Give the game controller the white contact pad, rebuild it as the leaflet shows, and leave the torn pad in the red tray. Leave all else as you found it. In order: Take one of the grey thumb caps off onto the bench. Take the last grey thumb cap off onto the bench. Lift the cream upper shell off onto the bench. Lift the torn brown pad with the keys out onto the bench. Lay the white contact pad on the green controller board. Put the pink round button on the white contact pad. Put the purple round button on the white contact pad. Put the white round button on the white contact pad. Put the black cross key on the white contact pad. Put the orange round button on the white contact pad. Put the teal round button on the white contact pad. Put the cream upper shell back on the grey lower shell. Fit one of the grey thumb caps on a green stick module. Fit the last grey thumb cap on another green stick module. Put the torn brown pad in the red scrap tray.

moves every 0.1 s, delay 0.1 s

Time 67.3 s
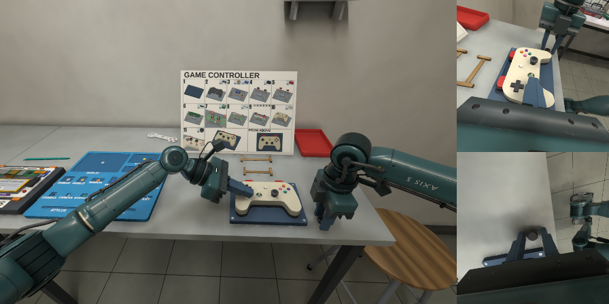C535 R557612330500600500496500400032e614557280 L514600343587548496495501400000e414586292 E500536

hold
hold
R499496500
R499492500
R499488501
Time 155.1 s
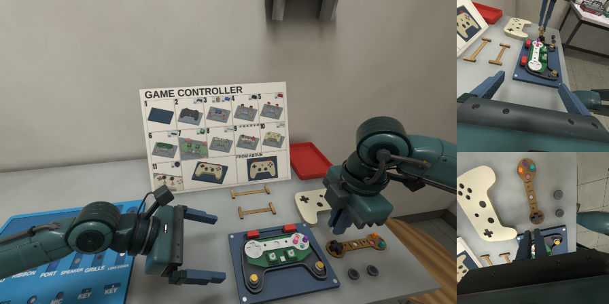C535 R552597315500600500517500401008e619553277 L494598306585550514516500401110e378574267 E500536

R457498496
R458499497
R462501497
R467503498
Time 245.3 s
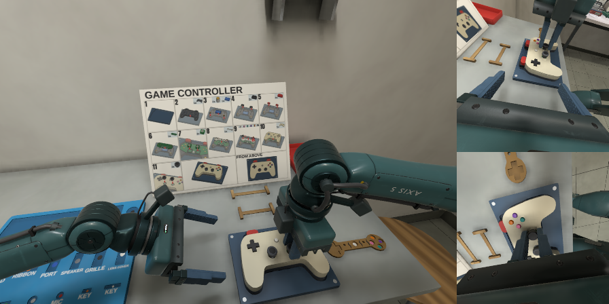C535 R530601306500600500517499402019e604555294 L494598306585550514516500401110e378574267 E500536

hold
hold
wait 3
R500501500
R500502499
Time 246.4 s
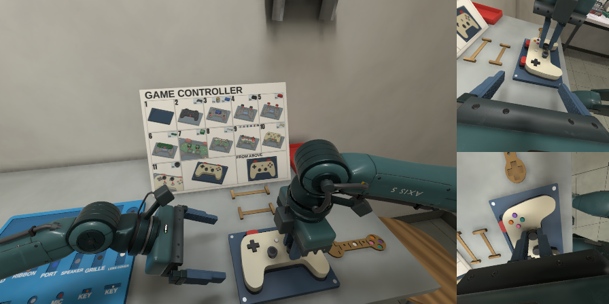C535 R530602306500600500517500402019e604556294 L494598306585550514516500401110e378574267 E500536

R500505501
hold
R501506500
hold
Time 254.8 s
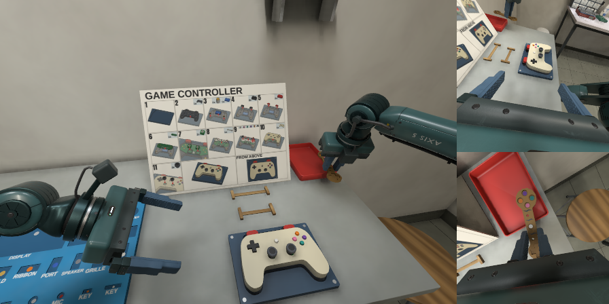C535 R572599370502596529600499496019e610546289 L476583303585550514516500401110e367558253 E500536

R495509539500484500500
R495509535501487500500
R497509528501491500500
R498509519
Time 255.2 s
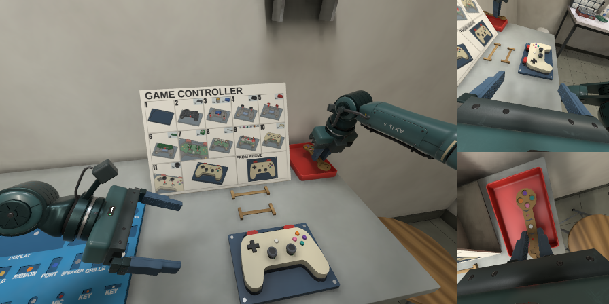C535 R571602384496596529599500514019e601548297 L477583303585550514516500401110e367558253 E500536

R498508512
R499504505
hold
hold
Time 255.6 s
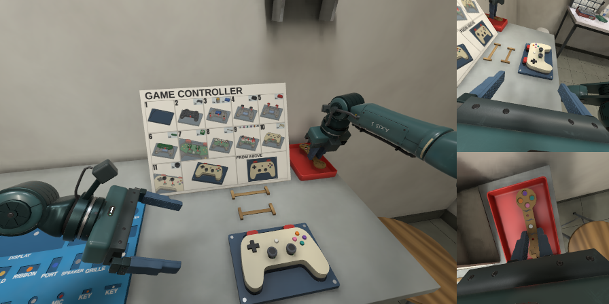C535 R570605388495595529599500516019e595549300 L477583303585550514516500401110e367558253 E500536

R500503500500499500500
R500505500
R501507500
R501508499
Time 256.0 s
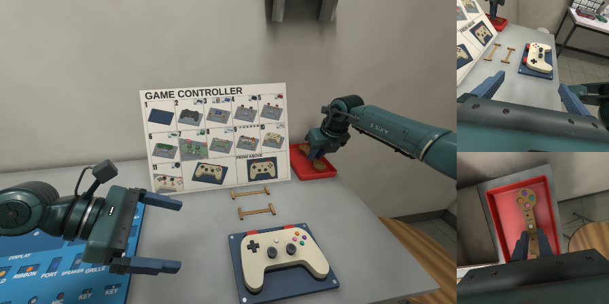C535 R570606388495595529599500517019e595550300 L477583303585550514516500401110e367558253 E500536

R500509499
R500508500
R499506500
R499505500
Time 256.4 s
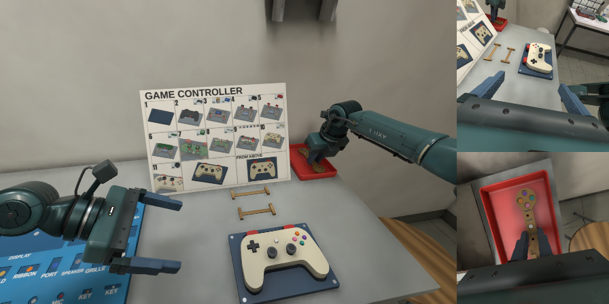C535 R570610388495596529599500517019e595552300 L477583303585550514516500401110e367558253 E500536

R499504501
hold
R499501500
hold
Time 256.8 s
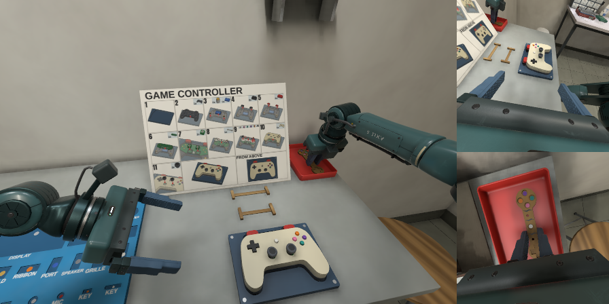C535 R570611388495595529599500517019e594552301 L477583303585550514516500401110e367558253 E500536

hold
hold
R501501500500500500515
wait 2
R500501500
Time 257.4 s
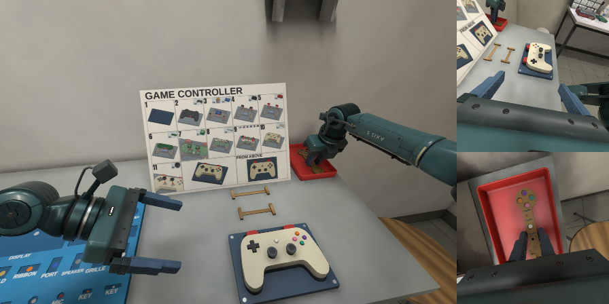C535 R570611388495595529599500517029e595552300 L477583303585550514516500401110e367558253 E500536

hold
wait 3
R500498499
R500494499
R500489499
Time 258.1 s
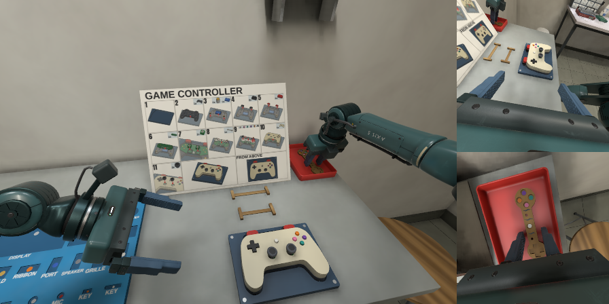C535 R570610388495595529598500517034e595552300 L477583303585550514516500401110e367558253 E500536

R501485497500501500510
R503479492
R505474487500500500521
R505473481499501500500e519483488
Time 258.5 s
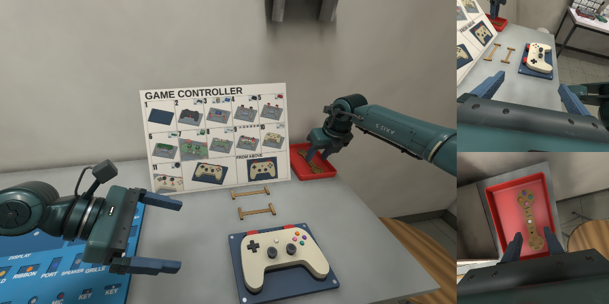C535 R571603385496595530599499517048e598549299 L477583303585550514516500401110e367558253 E500536

R504475475498502500526
R507479468497504500500
R510482463496506500530
R511483460495507500500
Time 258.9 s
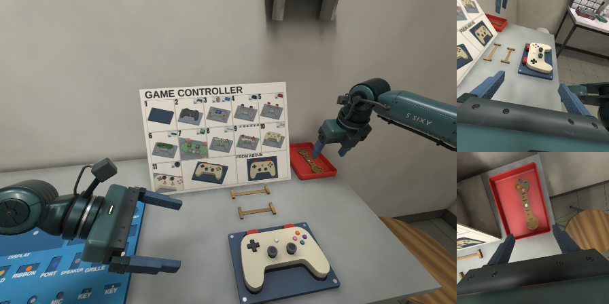C535 R574592373497596527599500512081e607543292 L477582303585550514516500401110e367558253 E500536

R511483460495506500524
R509486464496505500500
R507490472496504500500
R504495485
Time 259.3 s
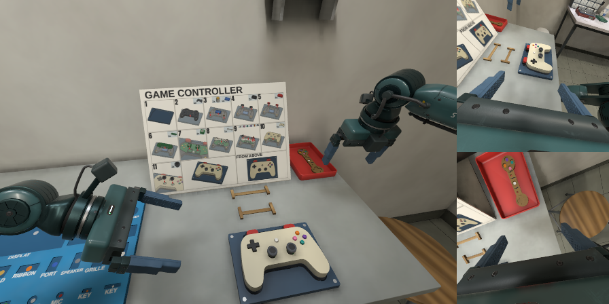C535 R578585357499598522600500503110e616540282 L477582303585550514516500401110e367558254 E500536

hold
hold
R500500500
hold
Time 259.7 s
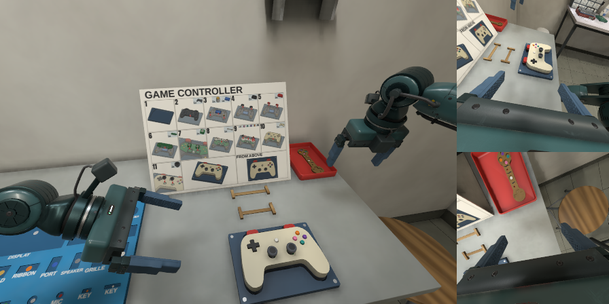C535 R579585355500598520600500502110e618539280 L477582303585550514516500401110e367558253 E500536

hold
hold
hold
hold
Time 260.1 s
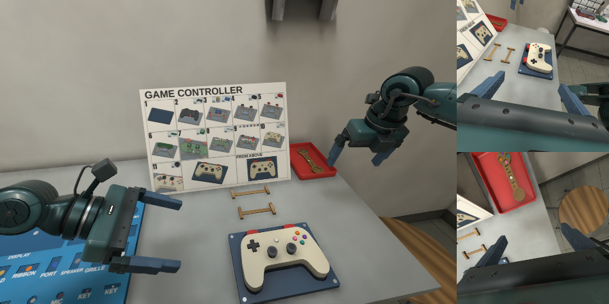C535 R579585355500598520600500502110e618539280 L477582303585550514516500401110e367558253 E500536

hold
hold
hold
hold
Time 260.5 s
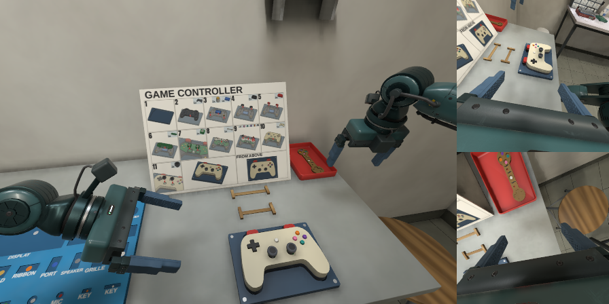C535 R579585355500598520600500502110e618539280 L477582303585550514516500401110e367558253 E500536

done
